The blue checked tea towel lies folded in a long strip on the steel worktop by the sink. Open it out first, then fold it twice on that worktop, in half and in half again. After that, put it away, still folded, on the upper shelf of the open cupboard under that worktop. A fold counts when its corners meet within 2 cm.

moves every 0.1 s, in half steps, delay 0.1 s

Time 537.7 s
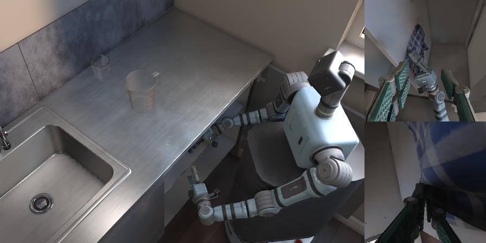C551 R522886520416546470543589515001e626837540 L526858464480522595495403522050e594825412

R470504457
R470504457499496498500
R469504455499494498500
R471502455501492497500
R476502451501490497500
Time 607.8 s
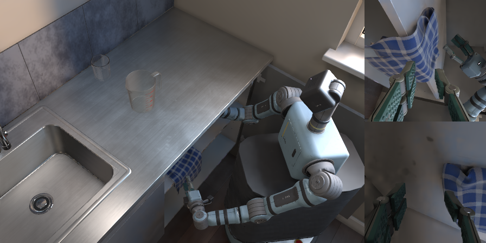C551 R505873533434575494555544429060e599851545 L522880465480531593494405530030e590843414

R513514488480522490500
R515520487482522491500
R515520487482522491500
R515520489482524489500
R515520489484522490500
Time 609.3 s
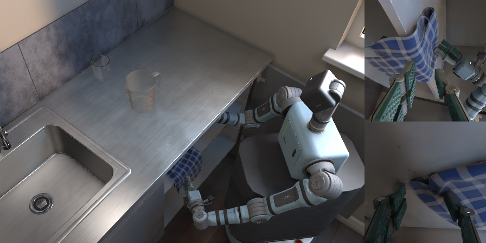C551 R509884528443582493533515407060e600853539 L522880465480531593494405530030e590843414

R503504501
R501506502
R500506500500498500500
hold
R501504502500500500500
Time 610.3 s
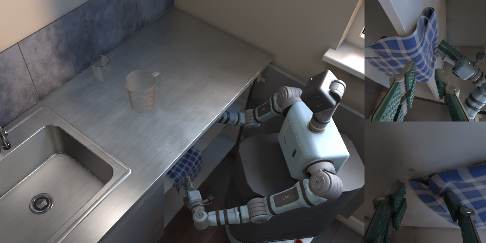C551 R509884529443581492534514407060e600853541 L522879465480530593494405530030e590843414

R484504524502504499500
R484506524
R484506524
R485504526504504499500
R485504526
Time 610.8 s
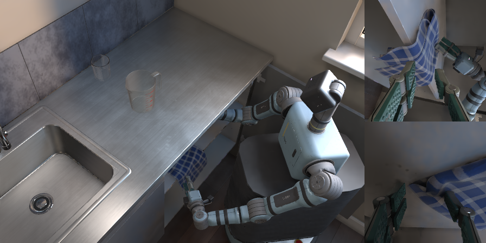C551 R506884534443582492532514406061e597851543 L522879465480530593494405530030e590843414

R483506524503504501500
R484506524
R484504524
R484504524502504499500
R484506524
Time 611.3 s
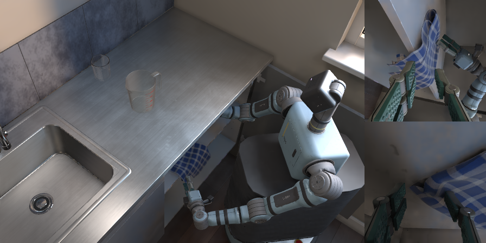C551 R502884540443582493530514406060e594848546 L522879465480530593494405530030e590843414

R485504526504504501500
R484504524
R484506524503502501500
R484506524502504499500
R484506524
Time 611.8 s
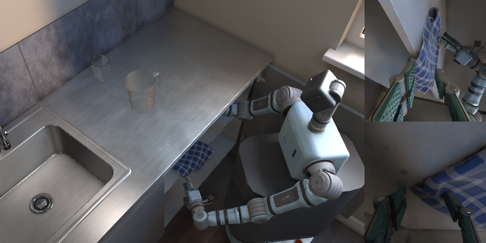C551 R498884546443582495528514405061e591845547 L522879465480530593494405530030e590843414

R484506524
R485504526503504501500
R488504521
hold
hold
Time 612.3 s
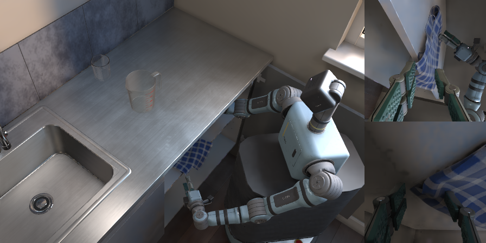C551 R495884551442582496526513404060e588843549 L522880465480530593494405530030e590843414

hold
hold
R499506503
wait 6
R500488500
R500476500
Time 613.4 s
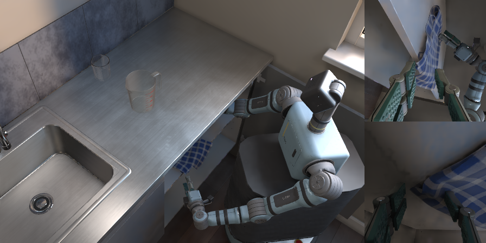C551 R495884551442582496525514404060e587842549 L522880465480530593494405530030e590843414

R498468501
R501466496503498501530
R514468477506488506500
R527474458508478512500
R532476448509472516500
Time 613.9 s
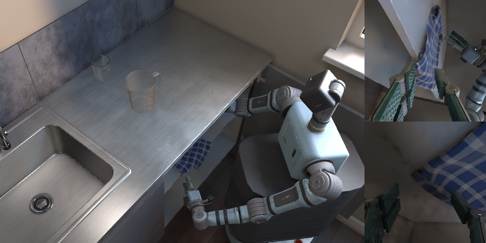C551 R497876548440580496530518406088e589842550 L522880465480530593494405530030e590843414

R531476444509470516500
R533478444509470516500
R533478444509472516500
R533478444509472516500
R534478443509470516520
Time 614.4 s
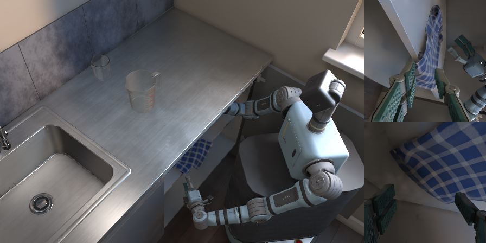C551 R505869534430571488548533419090e600848551 L522880465480530593494405530030e590843414

R536480440507470517500
R540480439505470517500
R541482439503472516500
R541482439503472516500
R543482436503470516500
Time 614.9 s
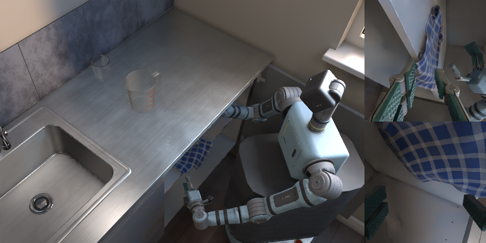C551 R515864519425561475560546435110e610852550 L522880465480530593494405530030e590843414

R543482436504470518500
R541484437504472518500
R540484441503474516500
R526488462501482510500
hold
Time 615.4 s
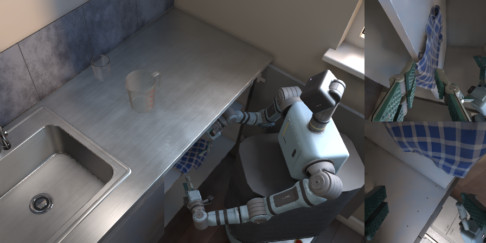C551 R526860503424551460565558451110e620856544 L522880465480530593494405530030e590843414

hold
hold
L501514510502494499496
L500528521504488499500
L500534527504486501500
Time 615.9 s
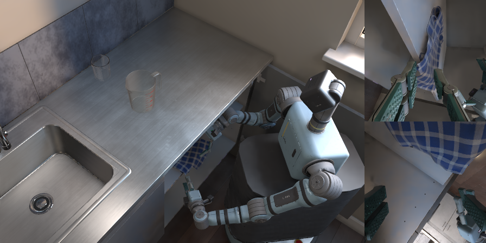C551 R526859503424550458566559453110e621857544 L522882466478530593493405529026e590843414

L499532523504486501500
L500522515
hold
hold
hold
L497500509498498501497
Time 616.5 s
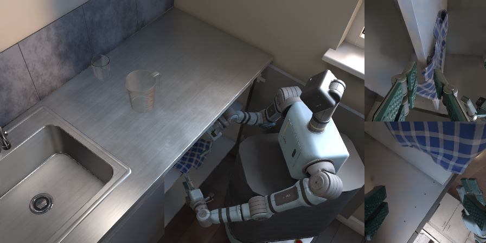C551 R526859503425550458566559453110e621857544 L522887471471527592491404526026e592845417

L493500519498498501497
L491500524497498499500
L491500524
L491502524
L492500521498498501500
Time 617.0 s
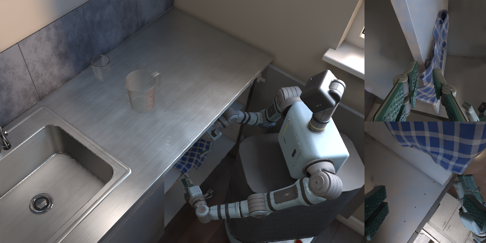C551 R526859503425550458566559453110e621857544 L520887475470528591491404527023e590843420

L496496514
L497492505
L498492501
L500490500
L501490502
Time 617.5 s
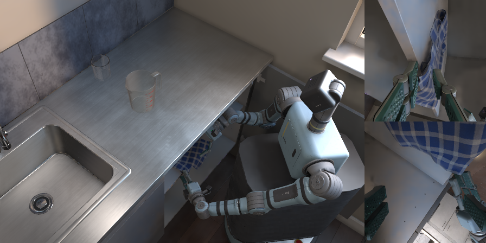C551 R526859503425550458566559453110e621857544 L519886478469529591491404528023e590842422

L501490502
L501492502
L499492503500500500500
L499490503
L499490504
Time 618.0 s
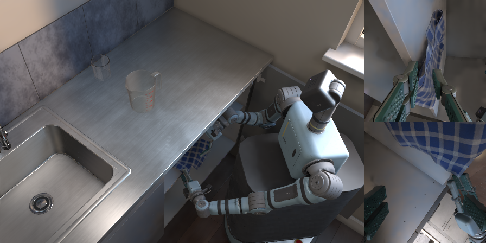C551 R526859503425550458566559453110e621857544 L519884479469529591491404528023e592844423

L500494506
L498498507
L498500507
L499500509
hold
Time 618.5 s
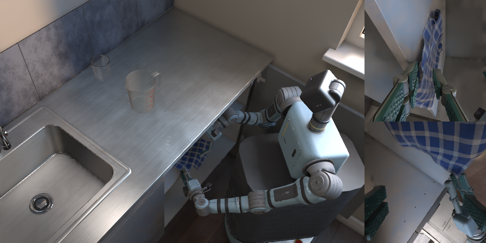C551 R526859503425550458566559453110e621857544 L518882480469529591491404528023e592843423

L499500503
hold
hold
hold
L503502501497502499500
L503504501497502499492
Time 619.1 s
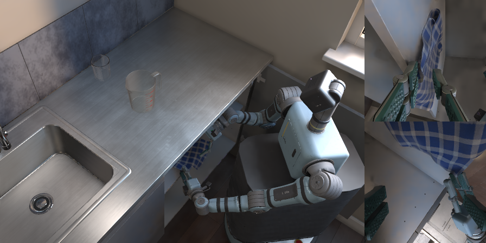C551 R526859503425550458566559453110e621857544 L518882481469529591491404528023e591843424

L503506501497500499500
L502508499497500499490
L499508498
L499508498500500500492
L499508498
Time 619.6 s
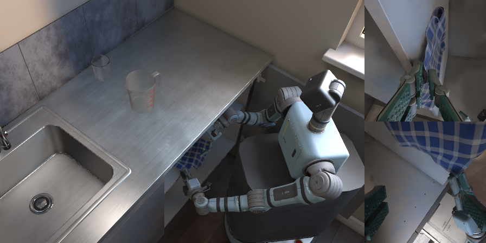C551 R526859503425550458566559453110e621857544 L518884481471531590490405530008e590842424

L502506499
hold
hold
L500500494
L502498487
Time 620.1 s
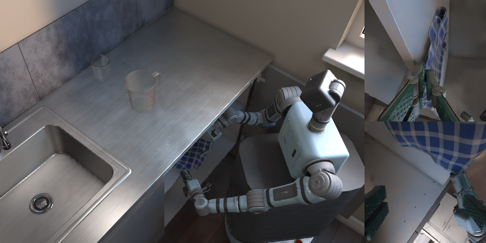C551 R526859503425550458566559453110e621857544 L519885481470531590490405530001e590842423

L505498482503502501500
L505498482
L505498482
L505498484
hold
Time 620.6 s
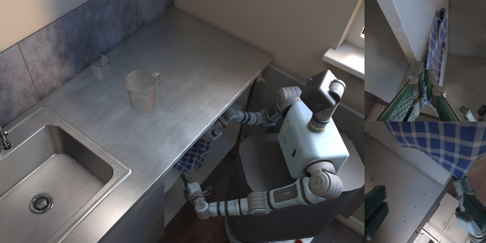C551 R526859503425550458566559453110e621857544 L519885477471530591491405529001e591843421

hold
hold
hold
L500498494502500499500
L498498486
L498498482
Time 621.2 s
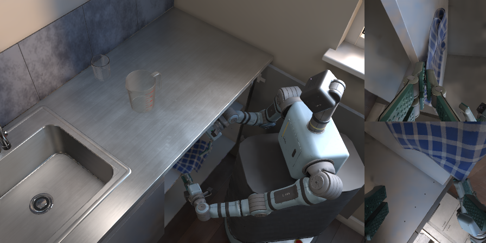C551 R526859503425550458566559453110e621857544 L520885475471530591491405528001e592844420

L498498482501500502500
L499500484
L500500485500498500500
L499498484500498500500
L499498484
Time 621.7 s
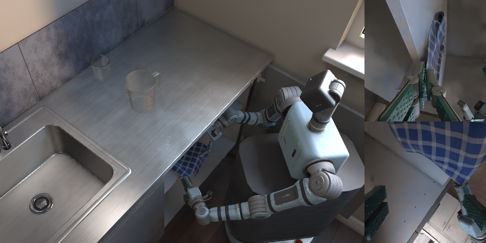C551 R526859503425550458566559453110e621857544 L519885471470529591491404528001e592844418

L497498484
L498500486502500499500
L499498490
hold
hold
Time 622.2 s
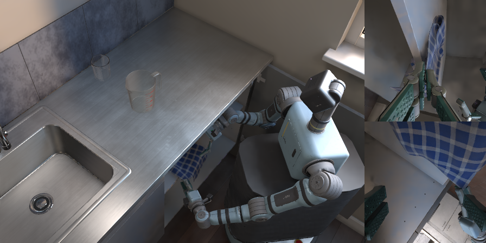C551 R526859503425550458566559453110e621857544 L519884467470528591491404527001e591844415

hold
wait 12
L502500508
L502498514
L504498518
L504496518498502501500
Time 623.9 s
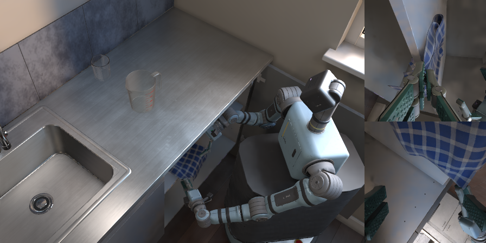C551 R526859503425550458566559453110e621857544 L519884469470529591491404527001e592845416

L505496517
L505498515
L504498511500502500500
hold
hold
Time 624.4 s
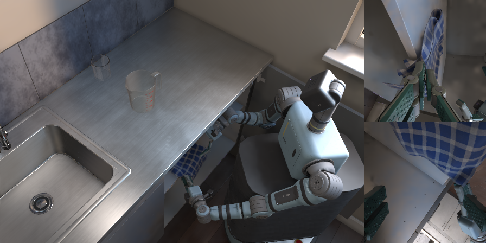C551 R526859503425550458566559453110e621857544 L520883472471529591491404528001e593845419

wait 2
R500502500 L500502500
R500510500e497510499 L500510500e500510500
R500522500e497524499 L500522500e502524499
R500528500e498530501 L500528500e502532499
R500520500e498522501 L500522500e500524500
L500508500
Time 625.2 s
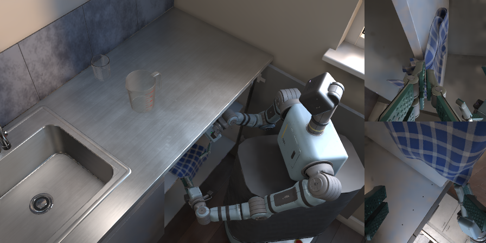C551 R526863503425550458566559453110e621860544 L520887472471529591491404528001e593849419

hold
hold
hold
hold
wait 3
L500498500500500500515
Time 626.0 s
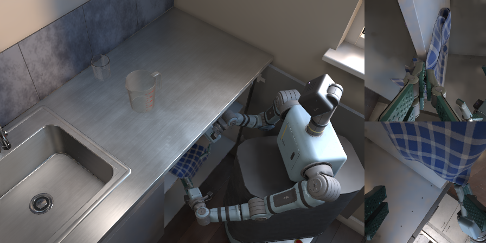C551 R526864503425550458566559453110e621861544 L520888472471529591491404528001e593850419

hold
L498496501
L500496500500500500515
L501498496
L503502491
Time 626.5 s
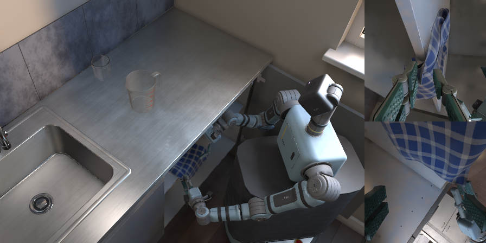C551 R526864503425550458566559453110e621861544 L520888472472530591491404528030e593850419

L505504488
L505504488
L505504488500502500500
L503504489500502500536
L501512497500498500500
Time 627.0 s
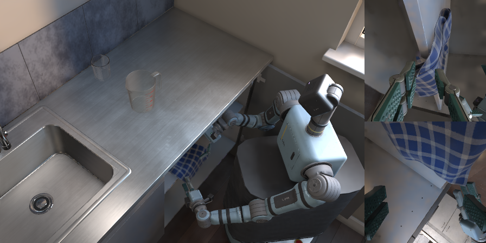C551 R526864503425550458566559453110e621861544 L521889469472529591491404528030e594851417

L502518508
L503514510500498500500
hold
hold
hold
hold
